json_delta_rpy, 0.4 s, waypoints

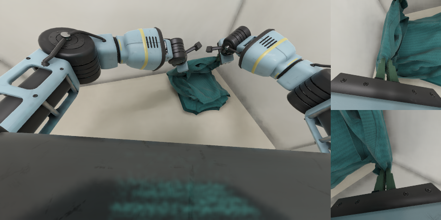R 756 -264 993, 64 -10 -76, 76 27 60, 4. L 682 -65 993, 65 -28 -71, -76 -27 -59, 7. Base. Camera 140 4 1374, 53 4 -85, 7 -100 0

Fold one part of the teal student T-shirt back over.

{"right": {"position": {"x": -25.9, "y": -9.2, "z": -17.7}, "rotation": {"roll": -2.5, "pitch": 10.1, "yaw": 0.3}, "grip": 0.00}, "left": {"position": {"x": -26.0, "y": -8.3, "z": -18.5}, "rotation": {"roll": -2.9, "pitch": 9.6, "yaw": 0.3}, "grip": 0.05}, "base": {"forward": 0.2, "left": -0.2, "turn_left": 0.0}}
